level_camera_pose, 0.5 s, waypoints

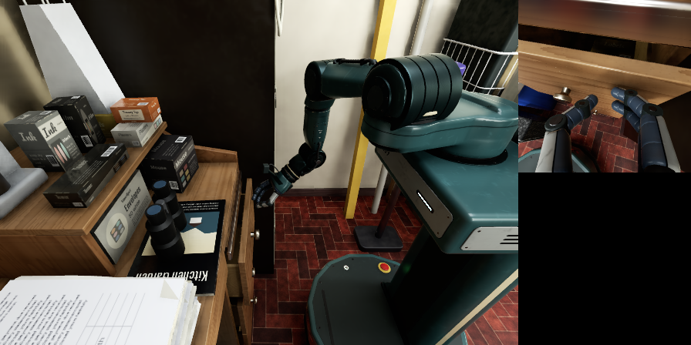R -22 544 571, -74 65 -19, -25 0 97, 16, tips 0 -16 122, 10 15 123, -10 15 123. Camera 709, -2 60 80, 100 3 0
R495636393426565481475500597016t500500500i500500500m500500500

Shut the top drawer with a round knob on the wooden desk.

R488636393426564482476500597022i500511503m500499500
